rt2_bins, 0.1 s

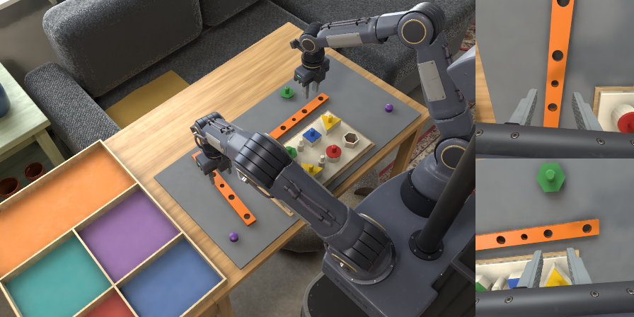R 546 -149 114, 0 0 -100, -3 -100 0, 34. L 517 267 81, 0 0 -100, -11 -99 0, 50. Base. Camera -159 672 1233, 48 -34 -81, -65 -75 -7

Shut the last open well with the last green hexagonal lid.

0 144 127 128 128 128 126 176 128 128 128 128 128 128 139 128 128 128
